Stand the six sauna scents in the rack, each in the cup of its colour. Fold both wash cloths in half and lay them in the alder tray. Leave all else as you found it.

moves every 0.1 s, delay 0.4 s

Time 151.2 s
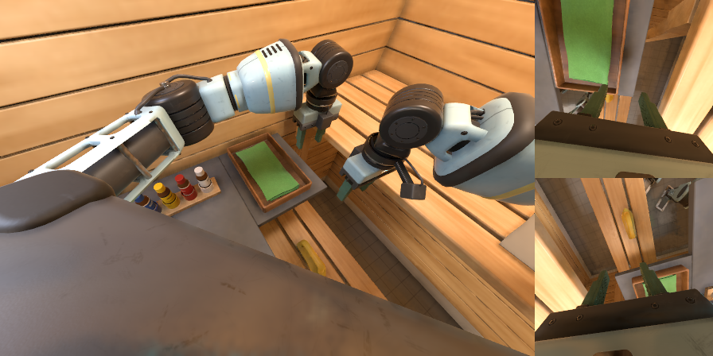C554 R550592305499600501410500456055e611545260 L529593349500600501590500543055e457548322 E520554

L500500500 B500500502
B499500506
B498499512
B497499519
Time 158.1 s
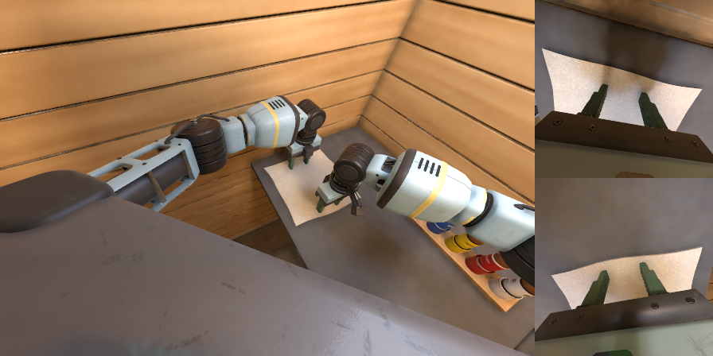C554 R546629315500600500410500456055e602563263 L526630359500600500590500543055e463564317 E520554

R500503500 L500503500
R500504500 L500504500
R500504500 L500504500
R500504500
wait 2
L500504500
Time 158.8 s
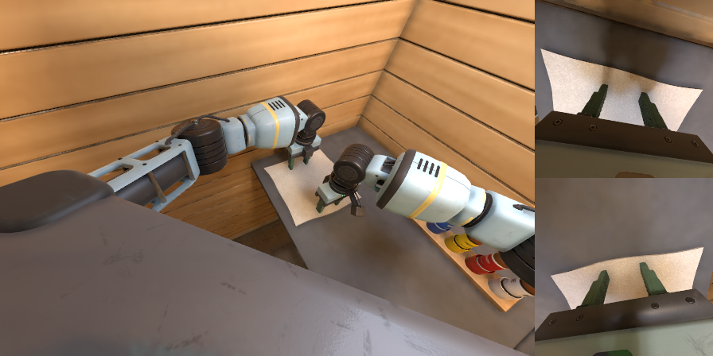C554 R546630315500600500410500456055e602564263 L526630359500600500590500543055e463564316 E520554

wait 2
R500504500499501500490 L500504500499500500490
R500503500499501500490 L500503500499500500490
R500503500500500500490 L500503500500500500490
R500503500500500500490 L500503500500500500490
R500503500500500500490 L500503500500500500490
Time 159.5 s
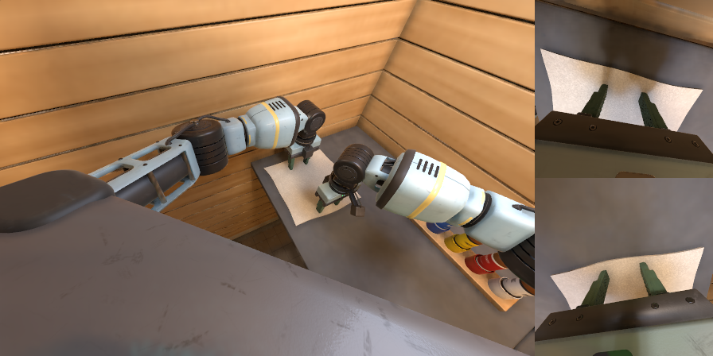C554 R546630316500600500410500457054e602564263 L526631359500600500590500543055e463564317 E520554

R500504500500500500490 L500503500500500500490
R500503500500500500490 L500504500500500500490
R500503500499500500490 L500504500500500500490
R500504500499500500490 L500503500499500500490
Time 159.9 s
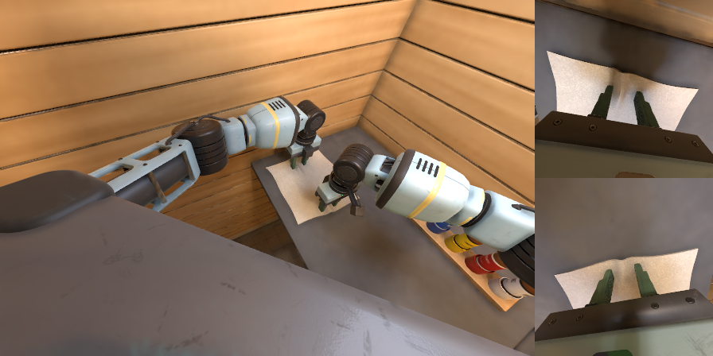C554 R546630316500600500410500457031e602564263 L526630359500600500591500542032e463564317 E520554

R500503500500500500490 L500503500499500500490
R500503499500500500494 L500504501500500500493
R500504499500500500495 L501504501500500500494
L501503501500500500495
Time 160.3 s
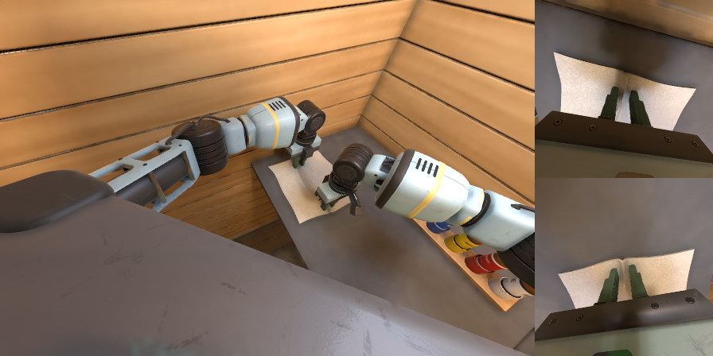C554 R546630316500600500410500457012e602564264 L526630359500600500591500542015e463564317 E520554

hold
hold
R501504500499500500490
hold
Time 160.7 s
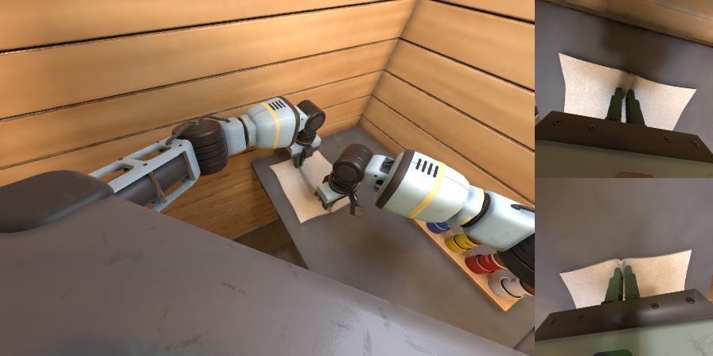C554 R546630316500600501410501457005e602564264 L526630359500600500591500542006e463564317 E520554

hold
hold
hold
R501503500
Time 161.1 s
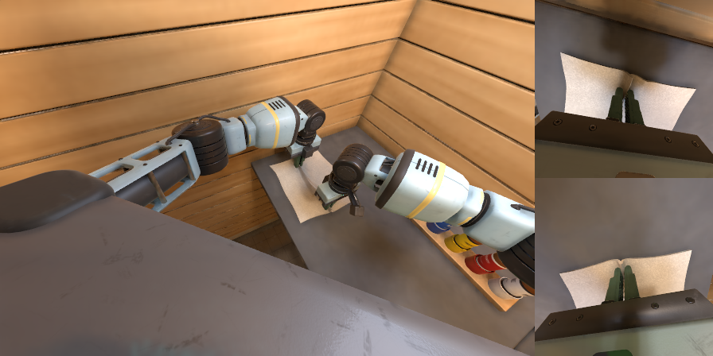C554 R546630316500600500410500457004e602564264 L526630359500600500591500542006e463564317 E520554

hold
R501504500
hold
L501503500
hold
hold
hold
hold
L501504501
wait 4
R500502500 L501502500
R500500501499501500500 L501501500500501500500
R500498501 L501499501
R500495501 L501497500
R501492500 L501494500
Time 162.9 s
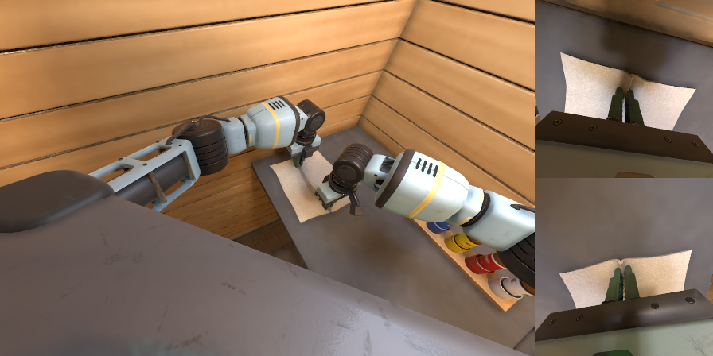C554 R546630316500600500410500457004e602564264 L526630359500600500591500542006e464564317 E520554

R501490499 L501491500
R501488499 L500487500
R501486500 L500485499
R501483500500499500500 L500484500500499500500
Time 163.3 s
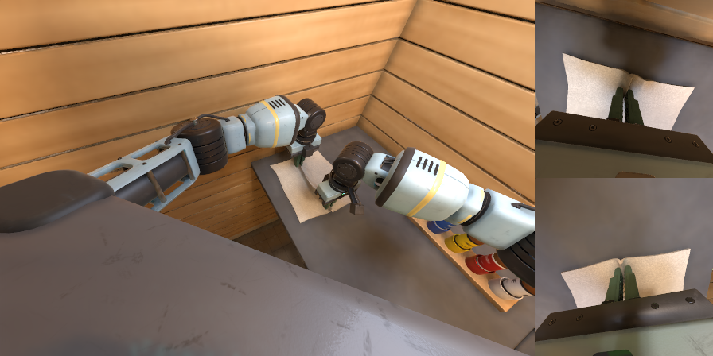C554 R546629316500600499409500458004e602563264 L526629358500600500591500541005e463563317 E520554

R501481500 L501482500
R501479500 L501479500
R501477500 L501477499
R502476499 L501475499
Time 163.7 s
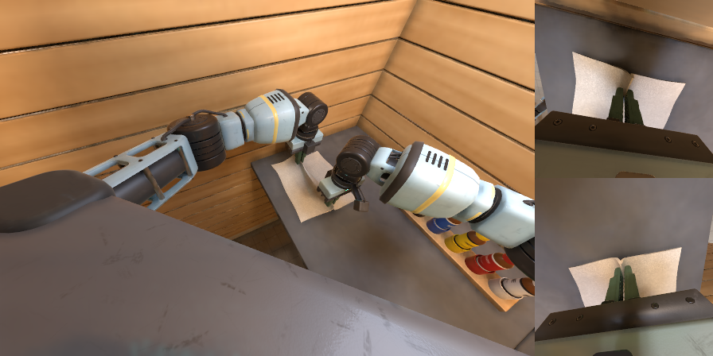C554 R546624316500600499409500458004e603561264 L526624358500600500591500542005e462561318 E520554

R502475499 L501475498
R503475498e505485500 L502475497500499500500
R504475497500499500500e506484499 L503475497e500485503
R505475495 L503475496
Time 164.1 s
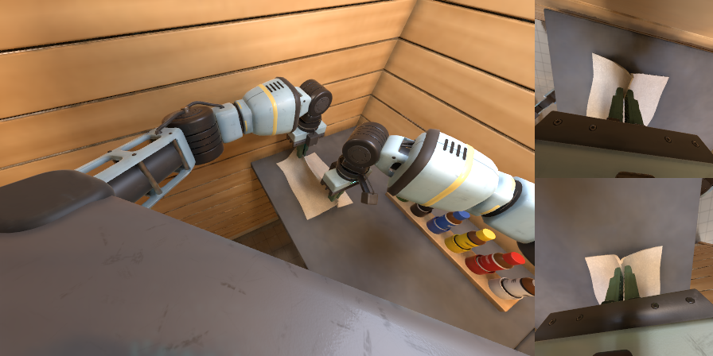C554 R547615316500600500410500457004e604557264 L527615358500600500591500542005e461558319 E520554

R505474495 L504474495
R505476494 L505476494
R505476493 L506476493
R506477492 L507476492
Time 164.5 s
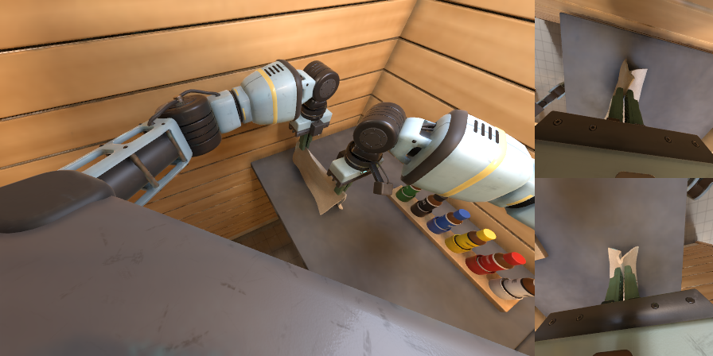C554 R549602314500600500410500457004e607549263 L528603357500600500590500543005e460551320 E520554

R507476492 L508476491
R507477491 L508477490
R507477490 L507477490
R507478491 L507478491
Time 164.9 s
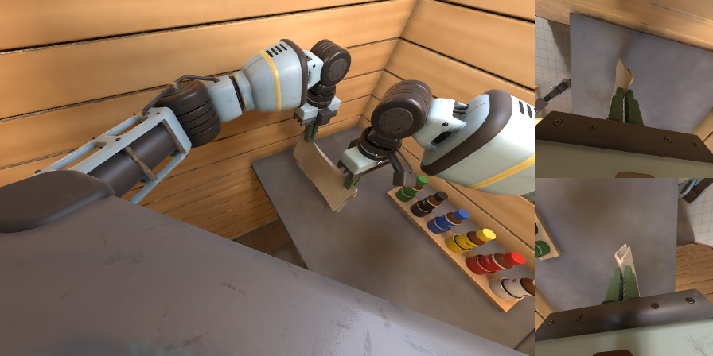C554 R550593312500600500410500456004e609546262 L530593355500600500590500543005e461547321 E520554

R507479491e507487493 L507478491
R507480492e506486494 L506481492
R506483493e505484493 L505482493
R505485494e505481493 L505484494
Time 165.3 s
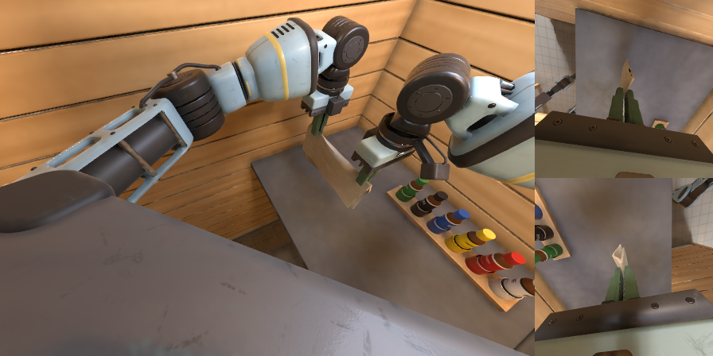C554 R553583308500600500410500456004e612541260 L533583351500600500590500543005e464543320 E520554

R504485495e504483494 L505485494
R503490494 L503491495
R503488496 L503488497
R503492497 L503493497
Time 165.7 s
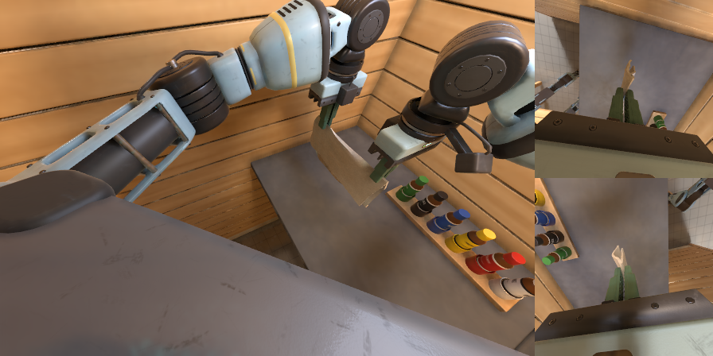C554 R556575305500600500410500456004e614536257 L536575347500600500590500543005e466538319 E520555

R502494498 L502494497
R501496498 L502496498
R501497499 L501497499
hold
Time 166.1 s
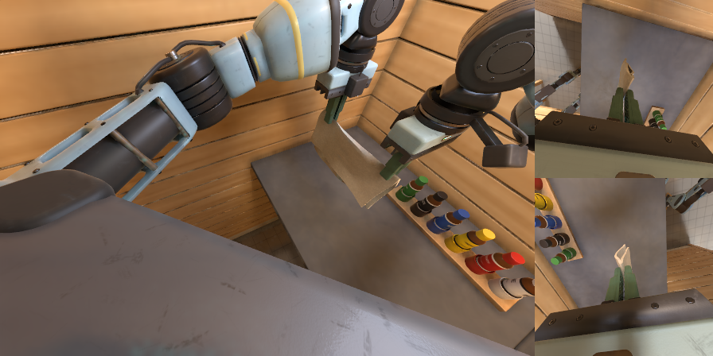C554 R558569303500600500410500456004e616530255 L537569345500600500590500543005e468535318 E520554

hold
hold
hold
hold
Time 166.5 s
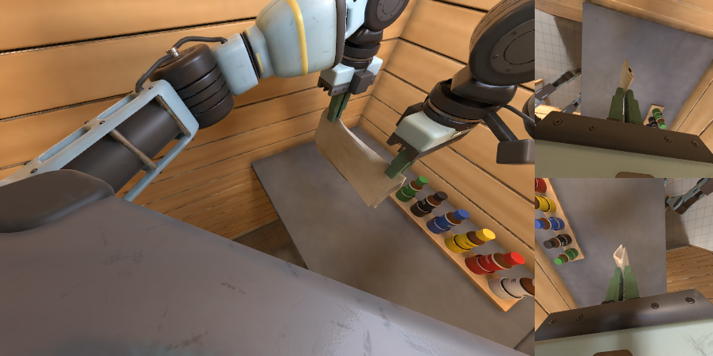C554 R559567302500600500410500456004e616530254 L538567344500600500590500543005e469534318 E520554

hold
hold
hold
hold
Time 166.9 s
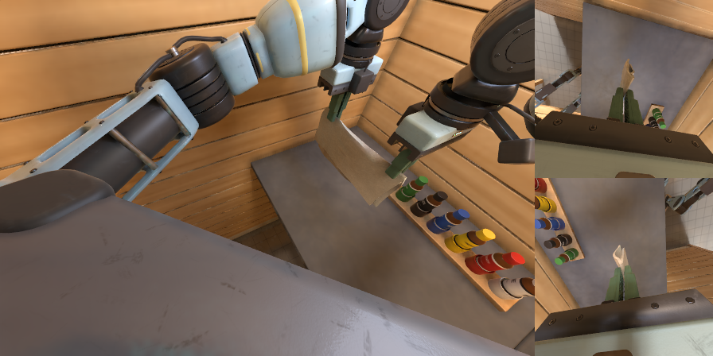C554 R559567302500600500410500456004e616530254 L538567344500600500590500543005e469534318 E520554

hold
hold
hold
hold
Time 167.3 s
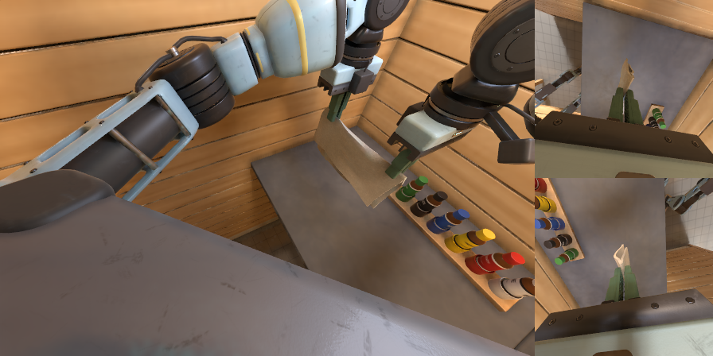C554 R559567302500600500410500456004e616530254 L538567344500600500590500543005e469534318 E520554

hold
hold
hold
hold
